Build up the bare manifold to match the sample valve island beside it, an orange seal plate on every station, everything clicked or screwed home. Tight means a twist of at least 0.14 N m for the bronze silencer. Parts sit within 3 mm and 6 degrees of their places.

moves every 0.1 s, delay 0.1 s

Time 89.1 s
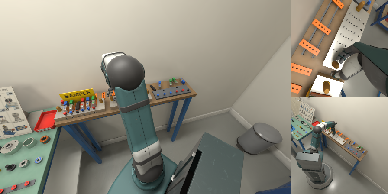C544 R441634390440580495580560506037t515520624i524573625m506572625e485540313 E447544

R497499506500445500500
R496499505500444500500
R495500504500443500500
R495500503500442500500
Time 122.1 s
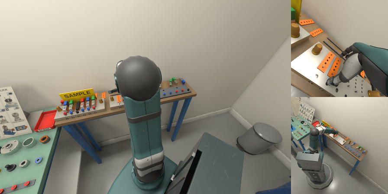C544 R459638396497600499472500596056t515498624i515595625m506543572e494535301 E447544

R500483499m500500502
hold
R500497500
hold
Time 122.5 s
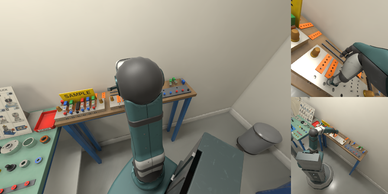C544 R459633396497600499472500596056t515498624i515595625m506543574e495534298 E447544

hold
R503494503t500501500i500498500
R507489508500501499500
R516492517500503499500
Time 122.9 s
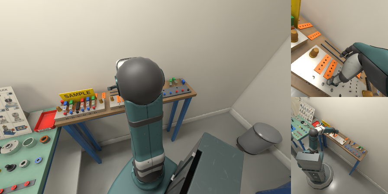C544 R459631397498600499473500596055t515499624i515594625m506543574e495534298 E447544

R526500528501505499500
R535506538501507498500
R542508544501507497500
R545508547501507497500
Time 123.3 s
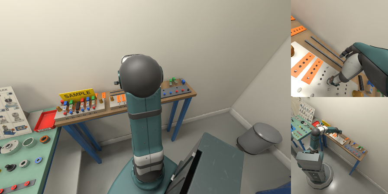C544 R471631409500600500480500598054t515499624i515593625m506543574e496536304 E447544

R545508547501507497500
R541508542501505497500
R535508535501504497500
R524511523
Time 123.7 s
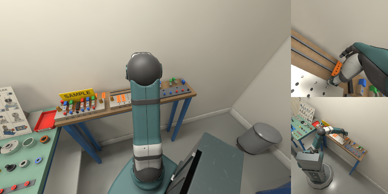C544 R487635427504600500488500599054t515499624i515593625m506543574e497541319 E447544

R514514512
R507510504501501500500
hold
R501501500
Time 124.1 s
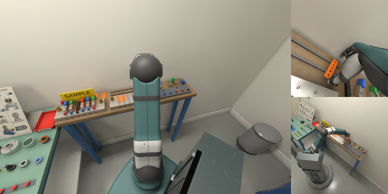C544 R492639432505600500491500600054t515499624i515593625m506543574e499544325 E447544

hold
hold
hold
R499506499
R499513499
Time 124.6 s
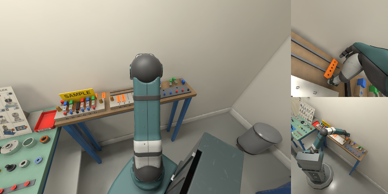C544 R493639432505600501491500600054t515499624i515593625m506543574e499544326 E447544

R499516499499499500500
R499513500
R500507500500500500500
hold
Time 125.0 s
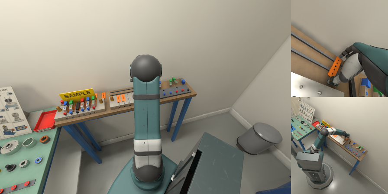C544 R492645431505600500490501600054t515499624i515593625m506543574e499546328 E447544

R500500500
Rt500506500i500494500
hold
Rt500506500i500494500
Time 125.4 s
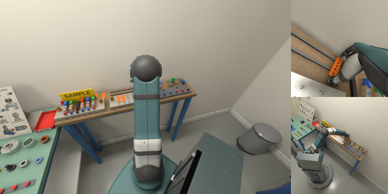C544 R492645432505600500490500600050t515502624i515590625m506543574e499546328 E447544

Rt500501500i500499500
Rt501504500i501495500m500500499
Rt500507500i501492500m500500497
hold
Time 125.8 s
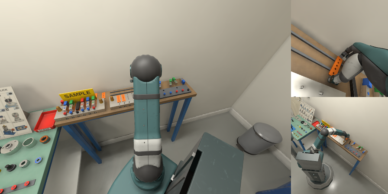C544 R492645432505600500490500600046t515504624i515588625m506543574e499546328 E447544

Rt500509500i501492500m500500497
Ri500492500m500500497
Rm500500497
Rm500500497
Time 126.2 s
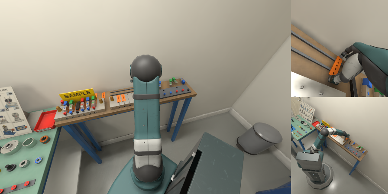C544 R492645432505600500490500600045t515505624i515587625m506543570e499546328 E447544

R500498500
R500486499m500500497
R498473496500499500500
R491466484500498500500
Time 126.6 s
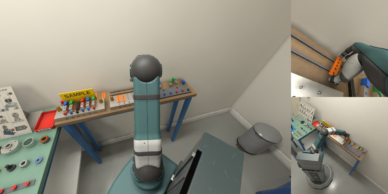C544 R492642431505600500490500600045t515505624i515587625m506544567e499545327 E447544

R484469471500496499500m500501498
R476480457500493499500
R471492448499491499500
R471499448499491499500
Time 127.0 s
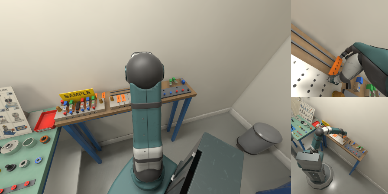C544 R485631418506600501483500598046t515505624i515587625m506544564e498539314 E447544

R474501455499492499500
R481508468499494499500
R488513482499496500500
R494512493
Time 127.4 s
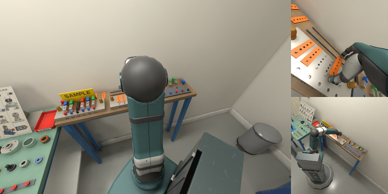C544 R476633402507600502473500596046t515505624i515587625m506545564e497534300 E447544

R497506498
hold
R499501500
hold
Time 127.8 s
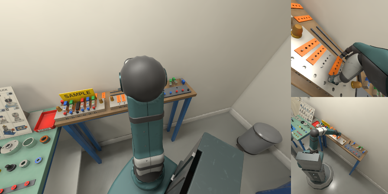C544 R475635400507600501472501596046t515505624i515587625m506545564e497535300 E447544

hold
R500503499
R500505499
R500505499
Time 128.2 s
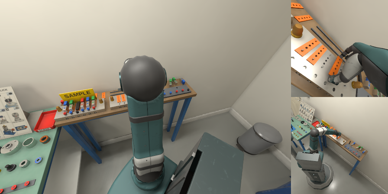C544 R475636400507600501472501596046t515505624i515587625m506545564e497535301 E447544

R500503500
R500502500501500500500
R501501500
R501500501
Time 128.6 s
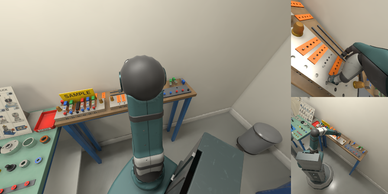C544 R475638400507600502472500596046t515505624i515587625m506545564e497535301 E447544

hold
R499501501
hold
hold
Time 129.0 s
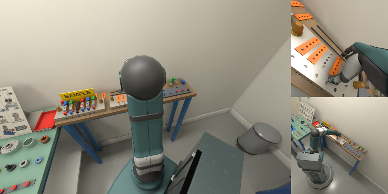C544 R475638401507600502472500596046t515505624i515587625m506545564e497535302 E447544

R500500499
hold
R500501500
hold
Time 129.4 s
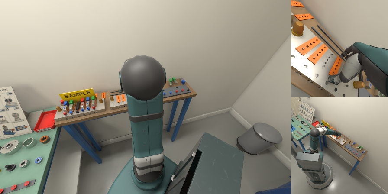C544 R475638400507600502472500596046t515505624i515587625m506545564e497535301 E447544

hold
Rt500506500i501494500
Rt500502500i500498500
Rt500499500i500501500
Rt500497500i500503500
Rt500495500i500505500
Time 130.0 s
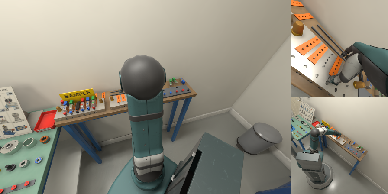C544 R475638400507600502472500596048t515504624i515589625m506545564e497535302 E447544

Rt500493500i500507500m500499504
Rt500496500i500505500m500500506
Rt500499500i500502500m500500506
R500498500m500500506
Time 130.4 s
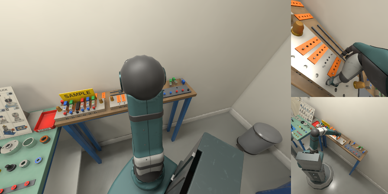C544 R475638400507600502472500596057t515498624i515595625m506544569e497535302 E447544

R500490500
R500483500
R500486499m500500501
Rm500500501
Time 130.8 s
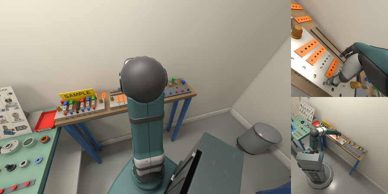C544 R475633400507600502472500596056t515499624i515595625m506544573e497534300 E447544

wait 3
Rt500498500i500503500
Rt500494500i500507500
Rt500491499i500509499
Rt500492499
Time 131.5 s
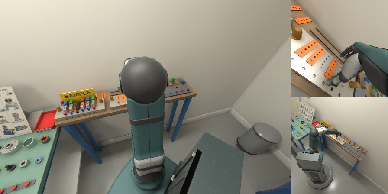C544 R475633400507600502472500596060t515496624i515599625m506544574e497534299 E447544

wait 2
Ri501501500
hold
R498496501500499500500t500511501i500488501
R494490501500497499500i499489501
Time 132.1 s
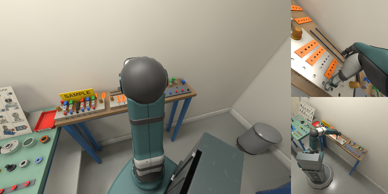C544 R475633400507600502472500596071t515488623i515605624m506544574e497534299 E447544

R485489502501493498500t500513500i500487499
R472496505503487496500t500510496i500488489
R457504507505481494500t500511490i501486483
R445507509506477492500t501512483i501490485
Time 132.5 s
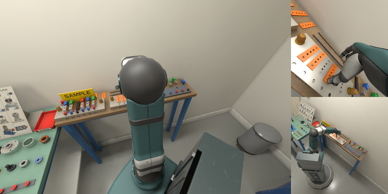C544 R469630402510599505462500593047t515503624i515587622m506544574e496534299 E447544

R437507509507474492500t501508488i501497493
R433507509508473491500t500504492i500499498
R433508508509474492500t499501500i500499500
R435508508510476493500t499505500i500495498m500500498
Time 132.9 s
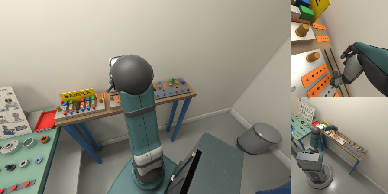C544 R445633406518596519432499573031t516515608i516578608m506544574e489537308 E447544

R442510506509479494500t500502499i500498499m500499500
R452515505507483495500t501506497i501496499m500500498
R467519503505489497500t501499498i500502501m500500501
R482522501503494499500
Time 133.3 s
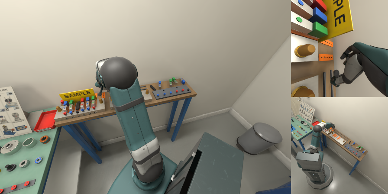C544 R423637411520591536413500549025t516519607i516574607m506543573e479542316 E447544

R493518499t500497500
hold
R499502499
R500500499500500500500
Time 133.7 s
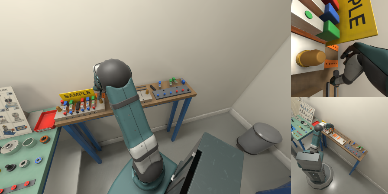C544 R418644411519590539411499545028t516517607i516576608m506543574e476545320 E447544

hold
R500503500
R500510500
R500515500
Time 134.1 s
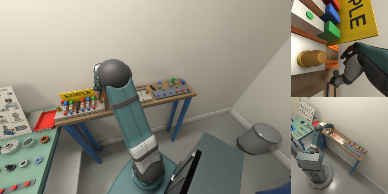C544 R418644411519590539411499545028t516517607i516576608m506544574e476545320 E447544

R500515500
R501510500
hold
R500501500
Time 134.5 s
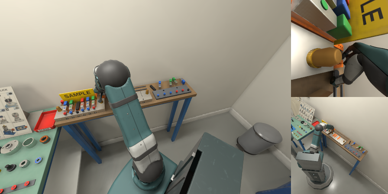C544 R418650411519590539411499545028t516517607i516576608m506544574e474547322 E447544

Rt500505500i500495500
hold
Ri500495500
Rt501503500i501495500
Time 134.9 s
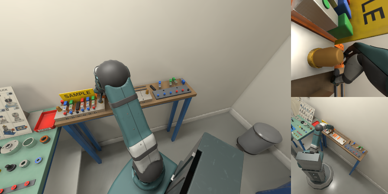C544 R418650411519590539411499545022t516521607i517572608m506544574e474547322 E447544

Ri501495500
Ri501495500
Rt500503500i500495500
Rt500503500i500498500
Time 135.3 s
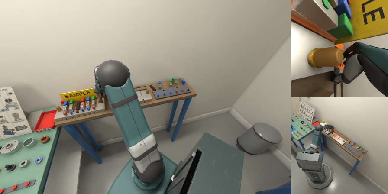C544 R418650411519590539411499545017t517523607i518567607m506544574e474547322 E447544

Rt501504500i500501500
Rt500500499i500499500
R500501500t500502499i500496499m500500498
Rm500500497
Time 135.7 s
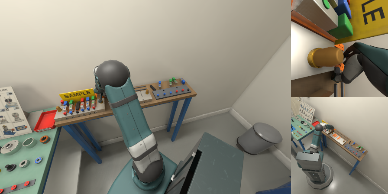C544 R418650411519590539411499545013t517526606i517566607m506543574e474547322 E447544

Rm500500497
Rt500503499i500496499m500500497
Rm500500497
Ri501496499m500500497
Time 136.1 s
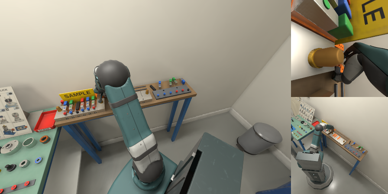C544 R418650411519590539411499545010t517528606i518563607m506544570e474547322 E447544

Rt501502499m500500497
hold
Rt500501500i500499500m500500501
Rt499499500i499501500
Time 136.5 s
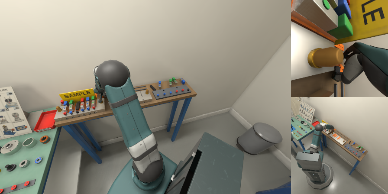C544 R418650411519590539411499545010t517529606i518563607m506544567e474547322 E447544

Rt499496501i499503500
Rt499494501i499505500
Rt498491500i498513500m500500503
Rt498490501i498514500m500500504
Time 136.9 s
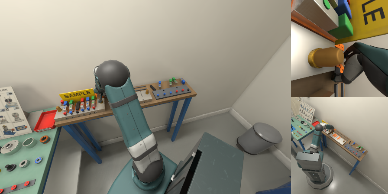C544 R418650411519590539411499545016t516524607i517567607m506544569e474547322 E447544

Rt499491500i499512500m500500504
Rt501498500i499507500m500500503
Rt502501499i500503500
Rt502505499i501496500m500501500
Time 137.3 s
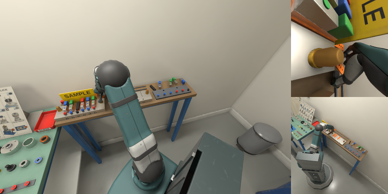C544 R418650411519590539411500545030t515517607i516581607m506543573e474547322 E447544

Rt501506499i501492499m500500497
R500499500
R500490500m500500497
R500482500t500496500i500501501m500500503
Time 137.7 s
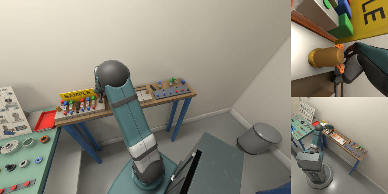C544 R418650411519590539411500545021t516522606i517574606m506544571e474547322 E447544

R500485500t500496501
hold
hold
hold
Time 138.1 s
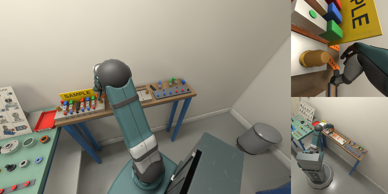C544 R418645411519590539411499545025t516519607i517575607m506544574e475546320 E447544

R500493500498503502500
R500488500494508505500
R500493499488516510500
R499501499483523513500
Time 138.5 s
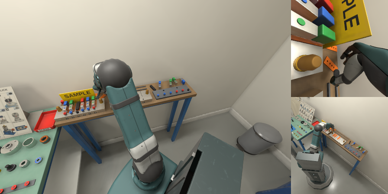C544 R418642411517593533414498552026t516519607i517575607m506544574e476545320 E447544

R498505500484524513500
R499504499488519510500
R500503499493511505500
hold
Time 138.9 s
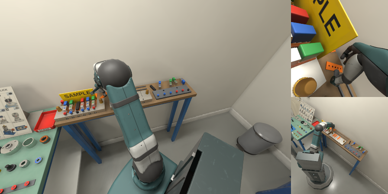C544 R417644409507599509434498575026t516519607i517575607m506544574e476546321 E447544

R500500500
hold
hold
hold
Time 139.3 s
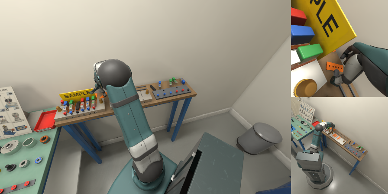C544 R417644409507599508435499576026t516519607i517575607m506544574e475546322 E447544

R502507501t500501500i500499500
R504513501500501500500t500504499i500497499m500500498
R504516501t500501500i500499500m500500499
R502514501t500503499i500497499m500500499
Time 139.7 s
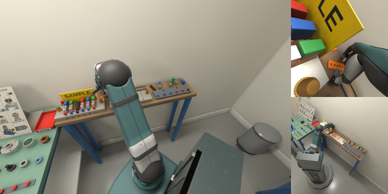C544 R418647409507599508436499577023t516521606i517573607m506544573e475547323 E447544

R500509500t500499500i500501501m500500501
R500503500t500501500i500498500
Rt501503499i501495499m500500497
Rt501504500i501496501m500500501
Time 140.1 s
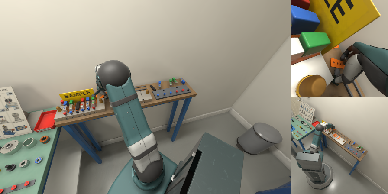C544 R418651409507599508436499577021t516521606i517572607m506544574e474548324 E447544

Rt501504500i501496501
Ri500496501
Rt500502500i500495500
R500500500t500502500i500495500
